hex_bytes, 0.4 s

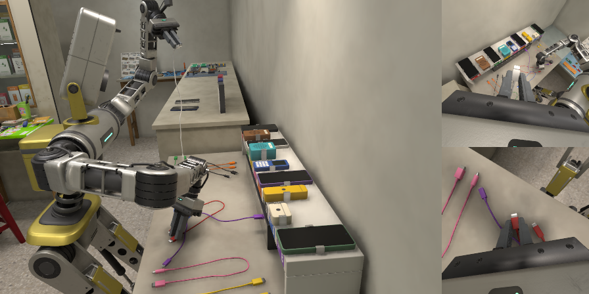R -171 592 803, -33 87 -37, -75 0 66, 15. L -174 77 1281, 52 65 -56, -74 1 -68, 15. Base. Camera 610, -2 37 93, 100 6 0

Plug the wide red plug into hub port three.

81E81879C7F880180EFFF800800800800800800FFF800800800
